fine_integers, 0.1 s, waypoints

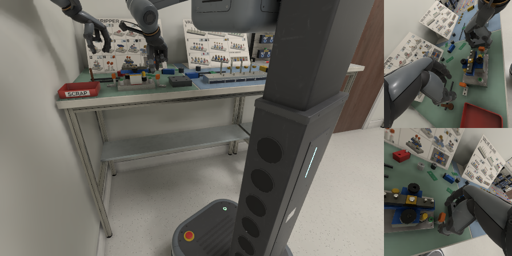R 469 41 933, 0 1 -100, 60 -80 -1, 34, tips 17 10 124, 26 76 125, 6 44 75, -13 40 66. L 588 220 1006, 0 0 -100, -33 94 0, 36, tips 17 -21 124, 26 -73 125, 6 -73 124, -13 -40 66. Base. Camera -278 454 1104, 68 -55 -48, -63 -78 1
46897,4134,93252,-29641,-9980,-50,3368,1670,986,12361,2621,7645,12524,560,4362,7506,-1312,4031,6624,58804,22029,100580,5308,-30932,62,3565,1681,-2072,12369,2591,-7308,12474,560,-7265,12436,-1311,-4025,6637,0,0,0

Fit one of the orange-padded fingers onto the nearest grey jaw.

46520,3667,93052,-29944,-9351,-14,3051,1670,886,12361,2643,7372,12523,560,4379,7451,-1338,4071,6535,58834,22060,100503,5457,-30890,23,3634,1688,-2012,12370,2566,-7346,12471,560,-7271,12432,-1329,-3998,6605,0,0,1
